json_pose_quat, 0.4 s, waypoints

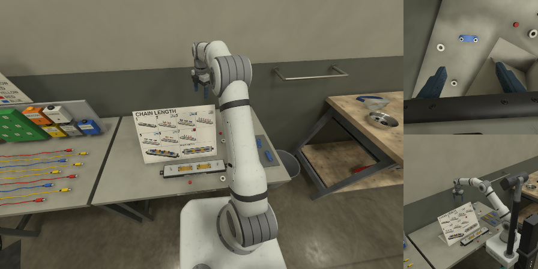R 716 89 1113, -1 0 -100, -83 -56 1, 80. Base. Camera 1 144 1580, 64 -5 -77, -8 -100 0
{"arm": {"position": [0.716, 0.089, 1.113], "rotation": [0.002, 0.882, -0.471, -0.003], "gripper": 0.080}, "base": [0.000, 0.000, 0.000]}

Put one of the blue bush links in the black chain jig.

{"arm": {"position": [0.723, 0.087, 0.954], "rotation": [0.000, 0.846, -0.533, 0.003]}}
